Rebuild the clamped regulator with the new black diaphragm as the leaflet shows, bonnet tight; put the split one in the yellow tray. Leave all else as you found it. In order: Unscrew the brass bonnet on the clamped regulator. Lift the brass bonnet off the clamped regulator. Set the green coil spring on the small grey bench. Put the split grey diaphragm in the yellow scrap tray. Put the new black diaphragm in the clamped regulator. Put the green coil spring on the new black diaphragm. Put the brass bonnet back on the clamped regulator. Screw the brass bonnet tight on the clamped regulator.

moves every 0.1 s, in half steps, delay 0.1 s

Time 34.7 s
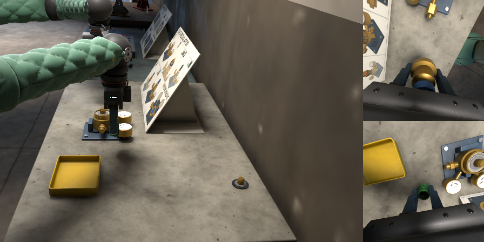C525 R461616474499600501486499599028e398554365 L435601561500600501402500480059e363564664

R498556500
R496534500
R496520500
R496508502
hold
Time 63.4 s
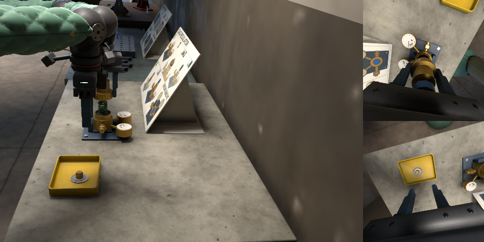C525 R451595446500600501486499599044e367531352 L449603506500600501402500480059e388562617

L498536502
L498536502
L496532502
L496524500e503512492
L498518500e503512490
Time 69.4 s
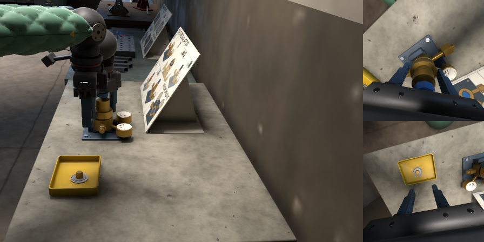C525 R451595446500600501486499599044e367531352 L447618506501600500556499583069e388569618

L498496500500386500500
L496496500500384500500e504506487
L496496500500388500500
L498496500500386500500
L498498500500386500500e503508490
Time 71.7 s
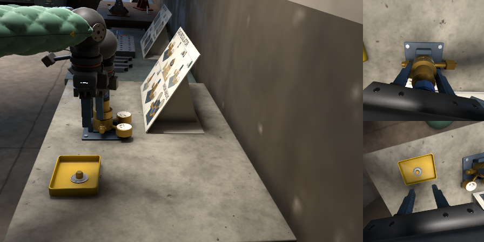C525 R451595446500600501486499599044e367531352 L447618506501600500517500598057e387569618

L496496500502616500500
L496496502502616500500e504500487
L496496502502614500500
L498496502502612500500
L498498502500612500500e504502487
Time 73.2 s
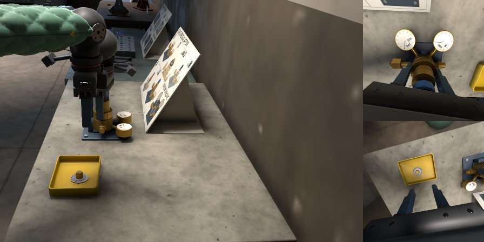C525 R451595446500600501486499599044e367531352 L448618507499600500485500401057e388568618

L496496500500464498500
L496496500500414498500e503504492
L498498500500392500500
L498498500500384500500e504504487
L498498498500384500500
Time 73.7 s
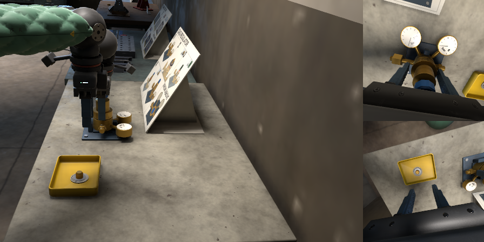C525 R451595446500600501486499599044e367531352 L448618507499600500523500403069e387568618

L498496500500386498500
L498498500500386500500e503506492
L498496502500388500500
L498496500500384500500
L496496500500386500500e503504492
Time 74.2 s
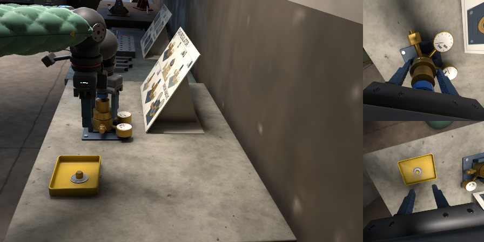C525 R451595446500600501486499599044e367531352 L448618507500600500596500472069e388568617

L496496500500386500500
L496494500500386498500
L496498500500386500500e503506492
L498496500500390500500
L498496500500388500500
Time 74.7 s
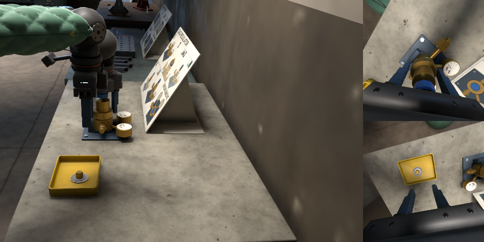C525 R451595446500600501486499599044e367531352 L447618506501600500573499568069e388568618

L496498500500386500500
L496498502500386498500e503506492
L496496500500386498500
L498496500498388500500
L498498500498386500500e504508487
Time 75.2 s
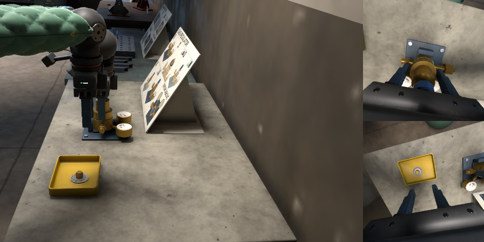C525 R451595446500600501486499599044e367532352 L447618506501600501479499598069e388569618

L498498500500384500500
L498496500500388500476
L496496500500422500500
L496496502500466498500
hold
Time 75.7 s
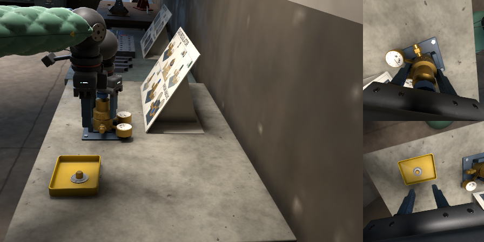C525 R451595446500600501486499599044e367532352 L448618506500600501410499544063e388570617

hold
hold
hold
L498496500500548500500e503498490
L496496500500594500500
L496496500500614500500
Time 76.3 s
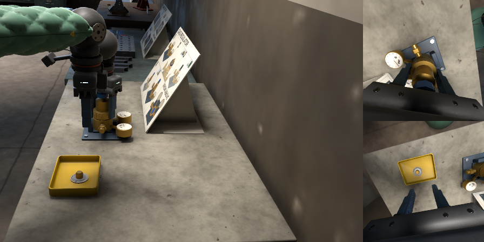C525 R451595446500600501486499599044e367531352 L448618506500600501418499557059e388570617

L496496500500614500500e503504490
L496496500500614500500
L496496500500614500500e504498487
L496496500500616500500
L496496500500614500500
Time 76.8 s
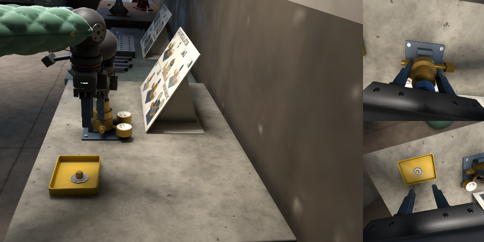C525 R451595446500600501486499599044e367531352 L447618506501600501508499600059e388569617

L496496500500614500500e503500492
L496496500500614500500
L496496500500616500500
L496496500500616500500e503502492
L496496502500614500500
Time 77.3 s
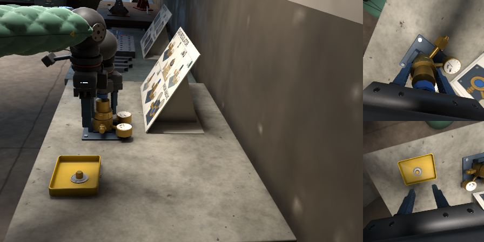C525 R451595446500600501486499599044e367531352 L447618506501600500590499543059e388569618

L496496502500616500500
L496496502500614500500e504504487
L496496502500616500500
L496494502500616500500
L496494502500614500500e504504487
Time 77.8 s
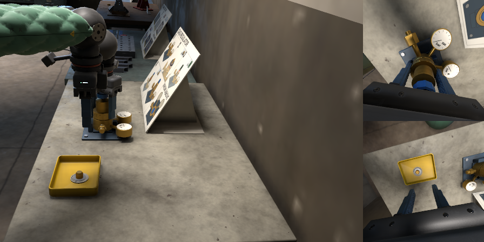C525 R451595446500600501486499599044e367531352 L448618507500600499583499444059e387568618

L496496502500616500500
L496496502500616500500
L496496500500616500500e504500487
L496496500500608500514
L496496500500570500510
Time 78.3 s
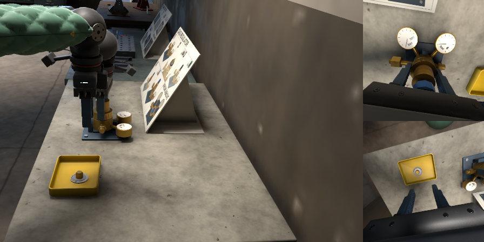C525 R451595446500600501486499599044e367531352 L448618507499600499494499400059e387568618

L498496500500522498500
L498496500500458498500
L498496502500410500500e506504487
L498496502500390500500
L498496500500386500500
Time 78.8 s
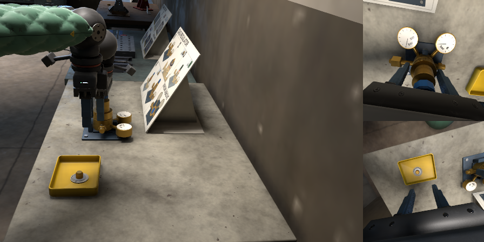C525 R451595446500600501486499599044e367531352 L448618507500600499515499401069e387568618

L498498500500388500500e504504487
L498498500500384500500
L498496502500384500500
L496496500500384500500e504506487
L498496500500386500500
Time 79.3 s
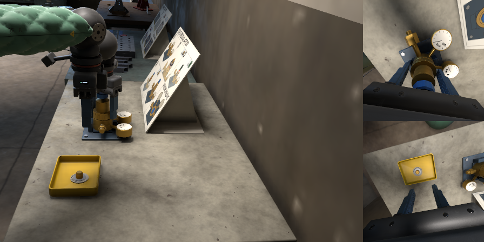C525 R451595446500600501486499599044e367531352 L448618507500600499593500464069e388569618

L498496500500388500500
L496498500500386500500e503504492
L496498500500384500500
L498496500500384500500
L496496500500388500500e503510490
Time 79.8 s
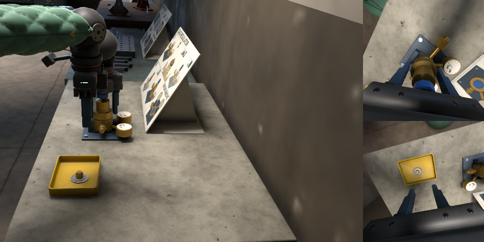C525 R451595446500600501486499599044e367531352 L447618506501600500584499554069e388568617

L496496502500386498500
L496496502500386498500e503502492
L496498500498386500500
L498496500498386500500
L498498500500384500500e503506490
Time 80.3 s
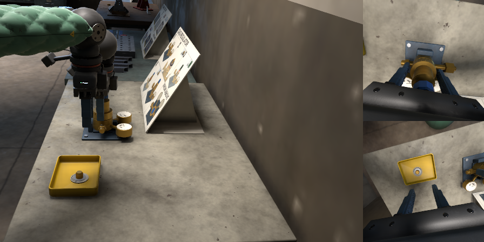C525 R451595446500600501486499599044e367531352 L447618506501600500486500599069e387569618

L498496500500384500500
L498496500500386500500
L498498502500392500476e503512490
L496496502500430500500
L496496500500480498500
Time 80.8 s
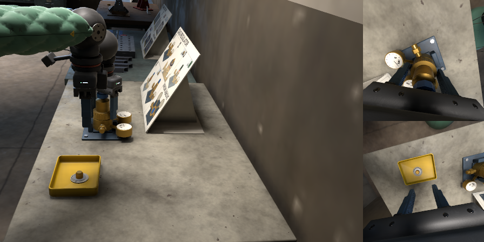C525 R451595446500600501486499599044e367531352 L448618506500600501413499549069e388570617

L496498500500542498500
L498498498500588500500e503500490
L498498498500612500500
L496498499500616500500
L496498499500616500500e503506490
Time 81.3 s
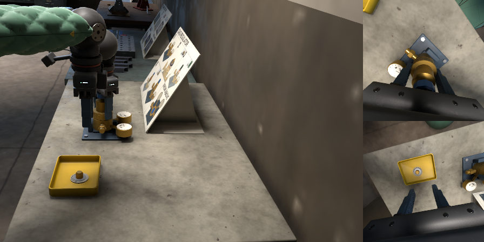C525 R451595446500600501486499599044e367531352 L448618506501600501447499585057e388569617

L496498499500616500500
L494498501500616500500e503498492
L494496501500616500500
L494496501500618500500
L494496501500618500500e504502487
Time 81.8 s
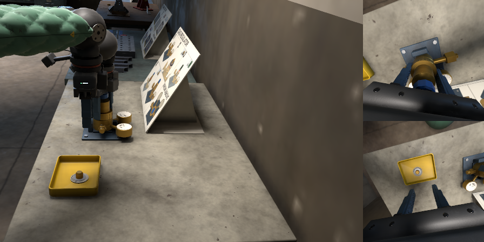C525 R451595446500600501486499599044e367531352 L448618506501600500537500593057e388569618

L494496503502618500500
L496496502502616500500
L496496502502614500500
L496496502502618500500e504500487
L496496502500614500500
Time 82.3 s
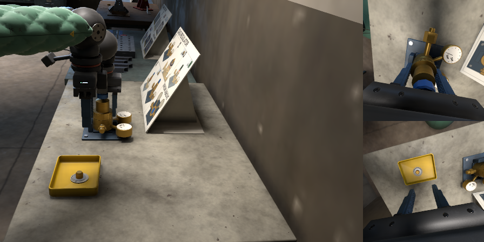C525 R451595446500600501486499599044e367531352 L447618506501600499600499503057e388569618

L498496502500614500500
L498496502502616500500e503500490
L498496502502614500500
L498496502500606500500
L500496502500602500500e503502492
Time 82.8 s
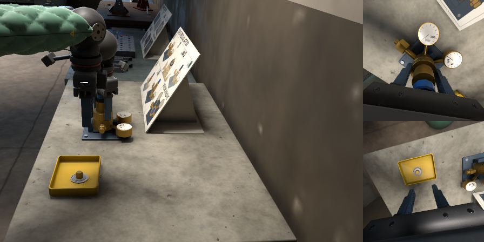C525 R451595446500600501486499599044e367531352 L448618507499600499553500415057e387568618

L500496502500584498500
L500496502500566498500
L500496502500560498500
L500496502500554498500
L500496500500534498500
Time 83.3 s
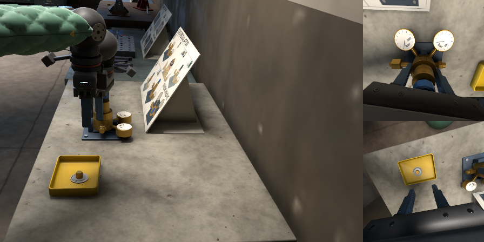C525 R451595446500600501486499599044e367531352 L448618507499600500489500401057e387568618

L498496500500516498500
hold
hold
L496496500500504500520
hold
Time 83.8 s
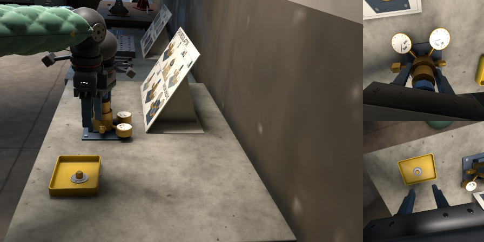C525 R451595446500600501486499599044e367531352 L449618507500600500480500402058e387569618

hold
hold
L498496502500502500500
L498486502
L496470502e503484490
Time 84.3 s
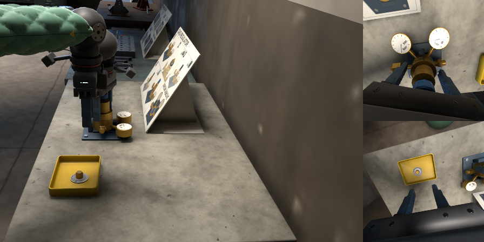C525 R451595446500600501486499599044e367531352 L449618507499600500479500402078e388569618

Re512510502 L496446500
L496424499
L498408500
L493410507
L482422530
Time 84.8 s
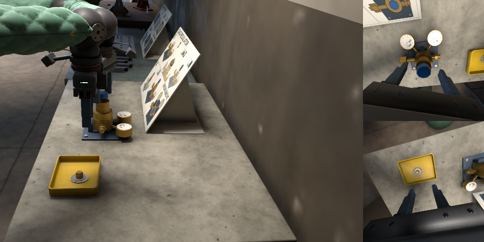C525 R451595446500600501486499599044e367531352 L448604507500600500478500402078e387560617

L466444555
L458458568
L457472564e478492553
L468482548
L479488529
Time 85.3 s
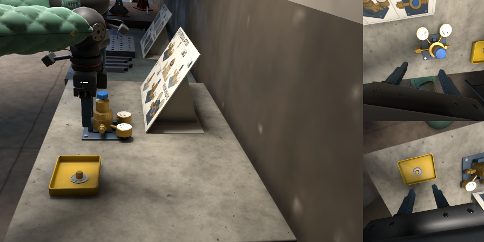C525 R451595446500600501486499599044e367531352 L440590521500600500478500402078e382554630

L489494511
hold
hold
hold
hold
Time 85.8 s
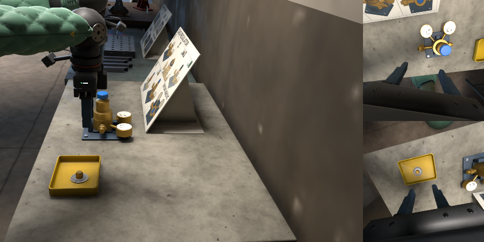C525 R451595446500600501486499599044e367531352 L439589523499600500478500402078e381553634

hold
L496498500
hold
hold
hold
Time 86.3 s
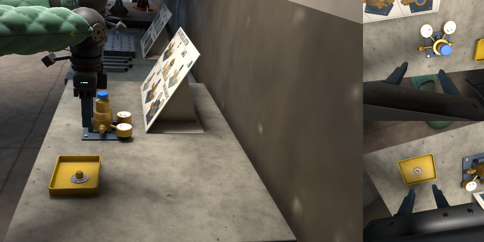C525 R451595446500600501486499599044e367531352 L439589523499600500478500402078e380553634

hold
hold
hold
hold
hold
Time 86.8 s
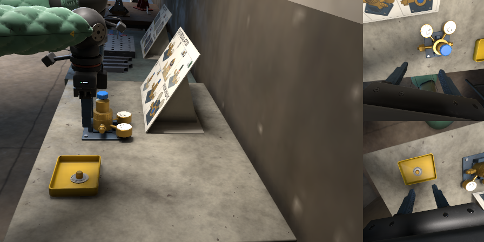C525 R451595446500600501486499599044e367531352 L439589523499600500478500402078e380553634

done
